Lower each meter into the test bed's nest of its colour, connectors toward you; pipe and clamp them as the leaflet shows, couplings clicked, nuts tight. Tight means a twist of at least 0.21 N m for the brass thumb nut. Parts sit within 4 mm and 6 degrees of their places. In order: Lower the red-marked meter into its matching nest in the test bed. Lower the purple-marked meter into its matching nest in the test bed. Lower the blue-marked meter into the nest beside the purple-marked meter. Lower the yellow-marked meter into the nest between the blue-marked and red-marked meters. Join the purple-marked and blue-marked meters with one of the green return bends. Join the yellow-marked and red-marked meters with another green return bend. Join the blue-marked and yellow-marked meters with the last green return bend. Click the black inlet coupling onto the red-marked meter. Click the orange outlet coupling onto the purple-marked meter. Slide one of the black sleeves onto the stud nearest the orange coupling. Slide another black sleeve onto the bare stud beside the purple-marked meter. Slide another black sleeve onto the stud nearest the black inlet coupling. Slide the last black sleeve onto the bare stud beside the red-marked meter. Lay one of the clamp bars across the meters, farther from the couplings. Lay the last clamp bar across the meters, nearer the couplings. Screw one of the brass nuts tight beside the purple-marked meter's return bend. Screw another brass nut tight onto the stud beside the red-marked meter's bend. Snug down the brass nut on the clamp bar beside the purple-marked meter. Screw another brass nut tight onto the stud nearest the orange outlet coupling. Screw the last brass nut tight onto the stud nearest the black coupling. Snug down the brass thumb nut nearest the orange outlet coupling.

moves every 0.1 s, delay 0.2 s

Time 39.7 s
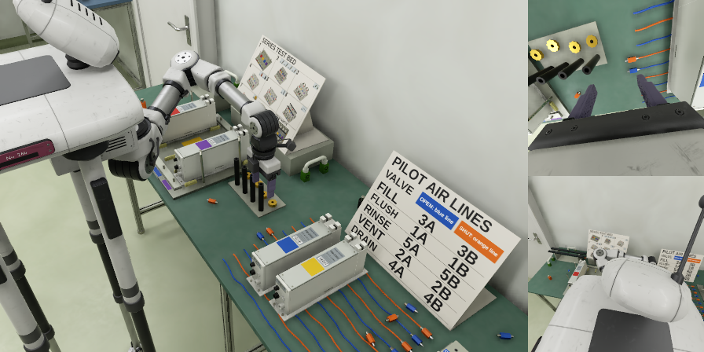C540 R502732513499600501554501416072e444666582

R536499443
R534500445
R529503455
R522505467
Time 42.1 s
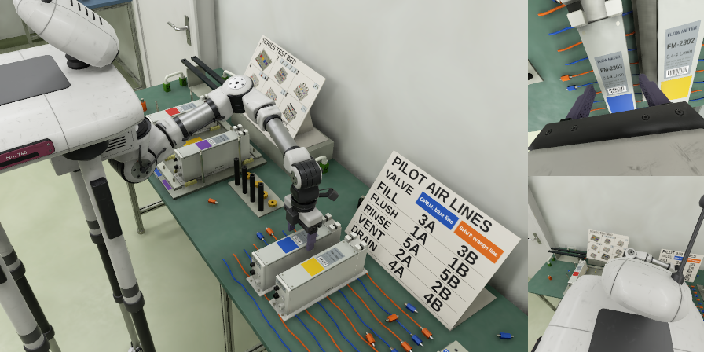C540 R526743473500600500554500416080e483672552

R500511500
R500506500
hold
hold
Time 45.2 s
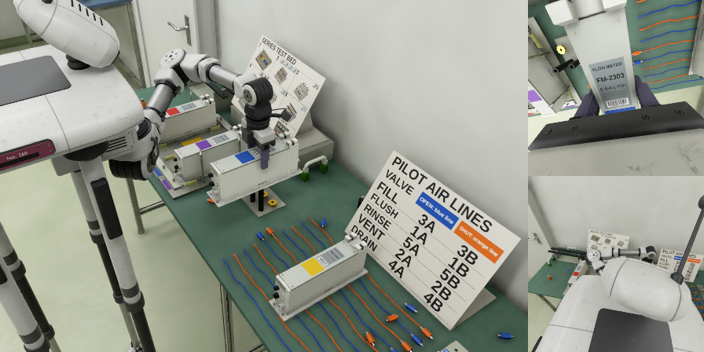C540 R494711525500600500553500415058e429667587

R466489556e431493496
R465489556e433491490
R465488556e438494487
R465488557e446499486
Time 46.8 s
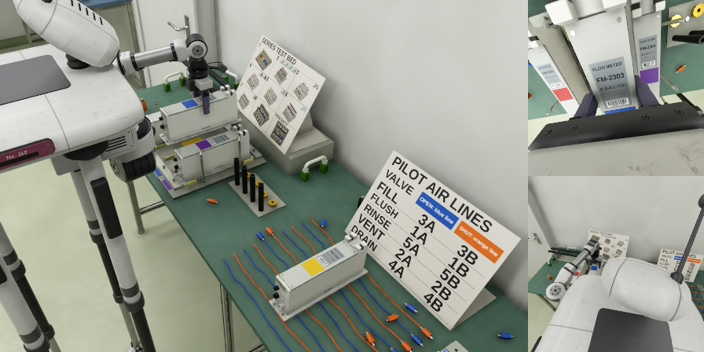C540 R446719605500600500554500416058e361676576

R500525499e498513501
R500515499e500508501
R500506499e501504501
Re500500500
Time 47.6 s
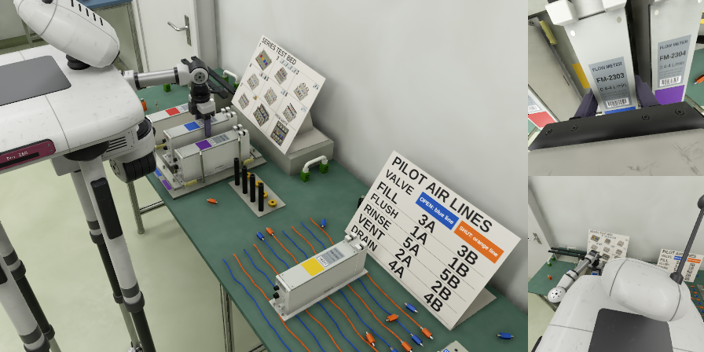C540 R446740606500600500554500416058e359686577

R500503500
R499510499
R499513499
R499510499
R500507500
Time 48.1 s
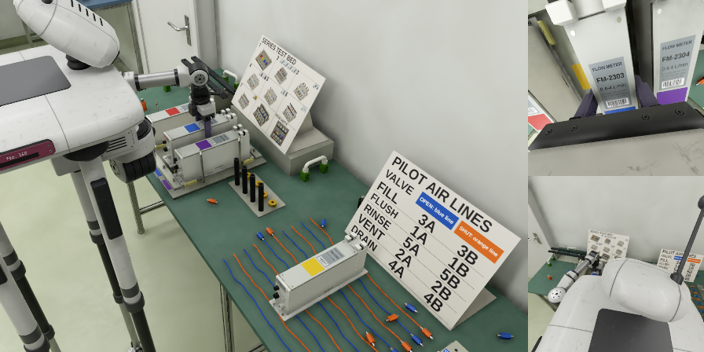C540 R446743606500600500554500416058e359688577

R500505499
hold
hold
R500496500
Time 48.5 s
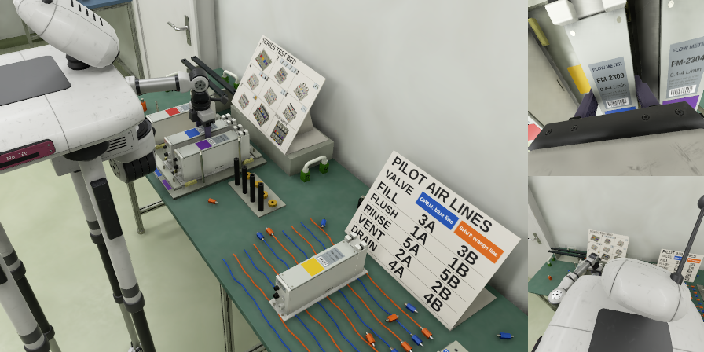C540 R445747606500600500554500416058e359690577

hold
hold
hold
R500500500500500500514
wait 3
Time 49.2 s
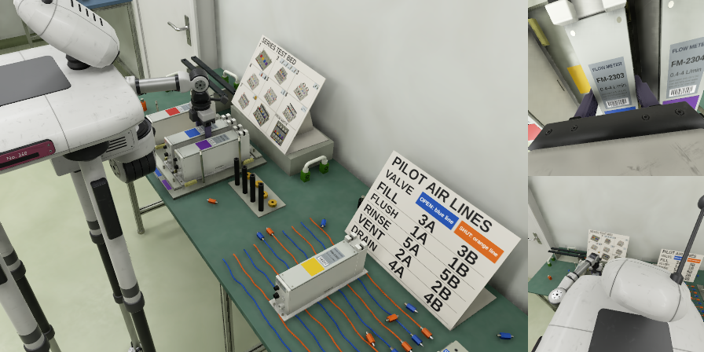C540 R445747606500600500554500416058e359690577

hold
hold
hold
R500492499
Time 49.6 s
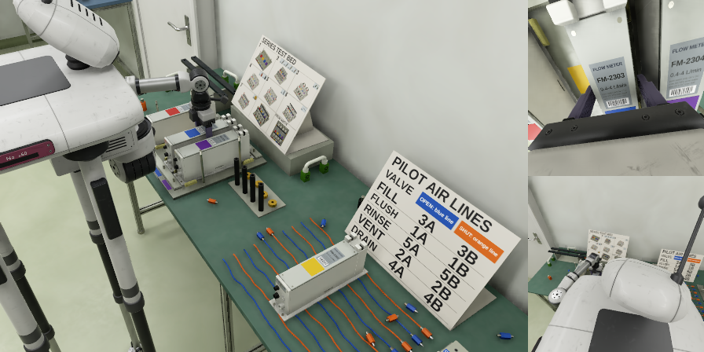C540 R445747606500600500554500416072e359690577

R500481499
R501470497
R503466494
R511472482
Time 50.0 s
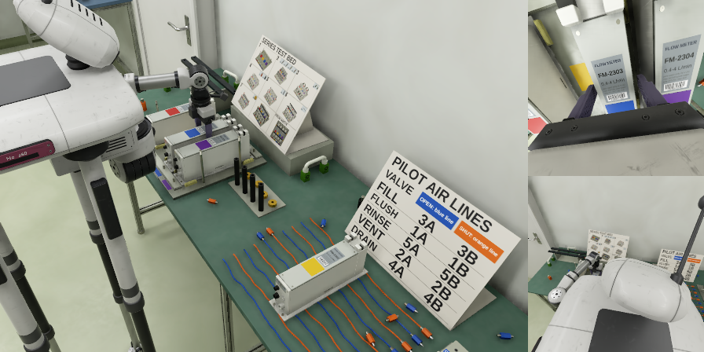C540 R446742605500600500554500416072e359688577

R520483469
R528493457
R533498449
R535500445
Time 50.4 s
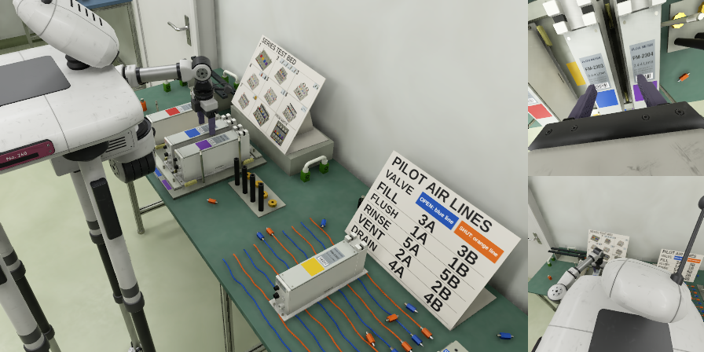C540 R451733596500600500554500416072e362682578

R536500444
R536500445e542491516
R535499445e548491515
R535500445e553490513
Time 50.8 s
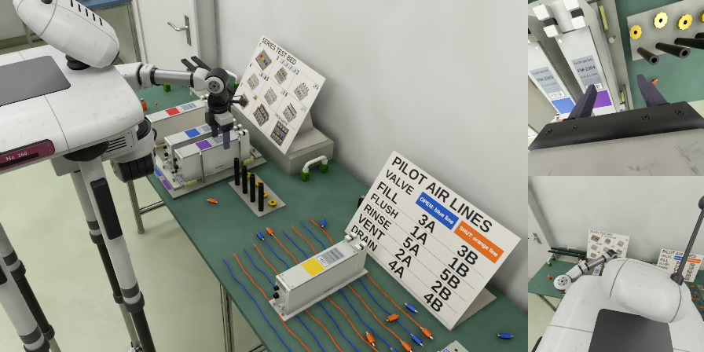C540 R467732571500600500554501416072e378676585

R535500444e558491511
R535500444
R536500445
R536500445
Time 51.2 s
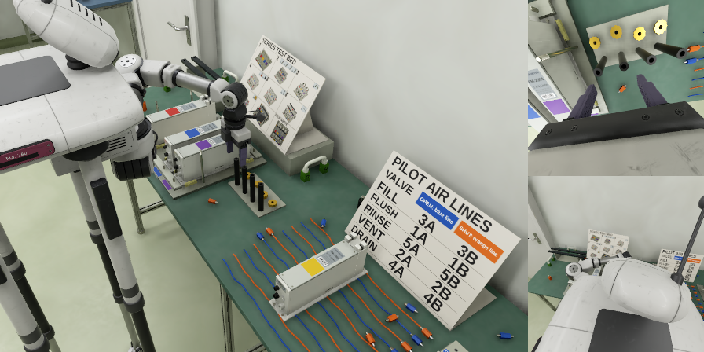C540 R482732548500600500554500416072e402672590

R535500445
R535500445
R535500445
R536499445500499500500
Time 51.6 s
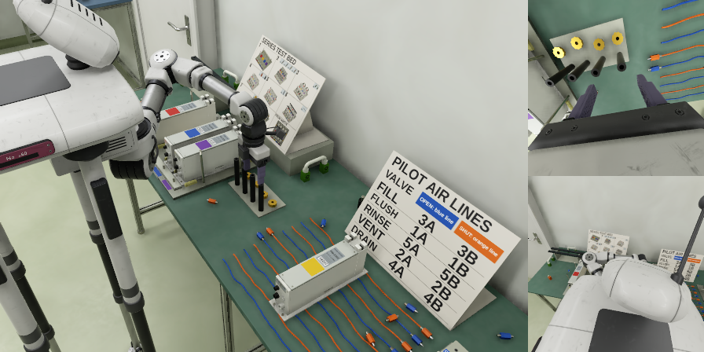C540 R496732525499600500554500416072e430667587

R536500445e563497471
R536500445e560500467
R535500445
R535499445
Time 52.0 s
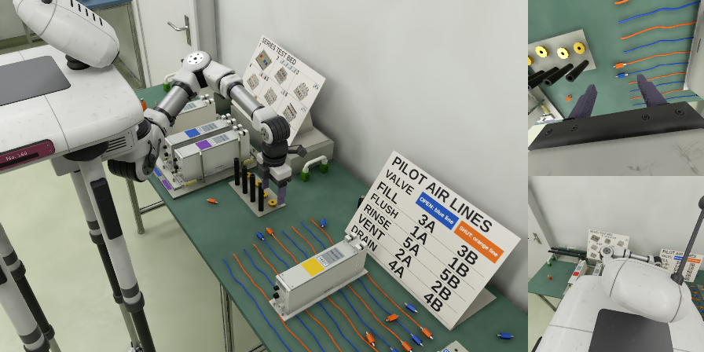C540 R509732505499600500555501416072e451665578

R535500445
R536500445
R536500445
R535500447
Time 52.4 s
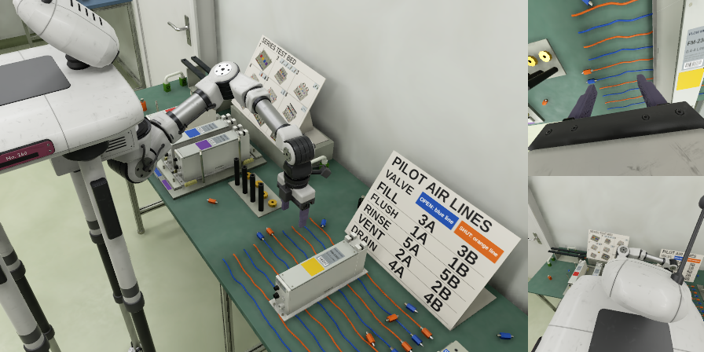C540 R525732480499600500555501416072e477666556

R534500449500500498500
R528502458
R521505470
R513509484
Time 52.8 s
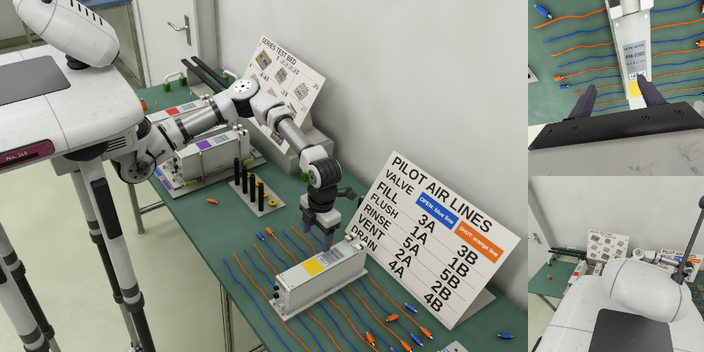C540 R537732460500600500555501416072e488667539

R506510493
R502507498
R501503500
hold
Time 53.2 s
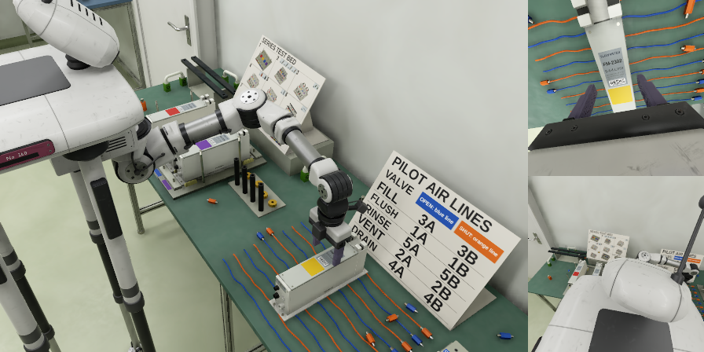C540 R542736454500600500555500416072e493670530

hold
R500507501500500500508
R500514500
R500519500
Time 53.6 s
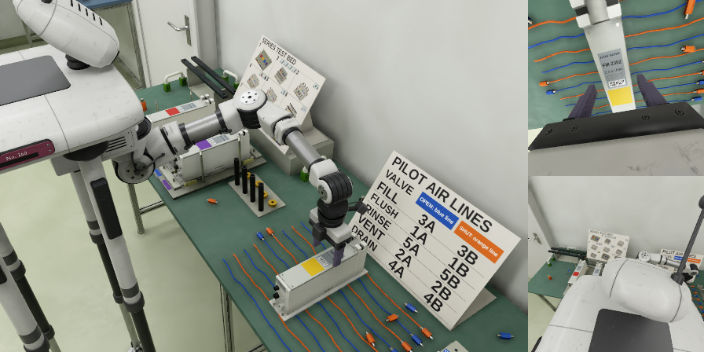C540 R542736454500600500555500416072e493671530

R500520500
R500521501
R500520500
R500517500
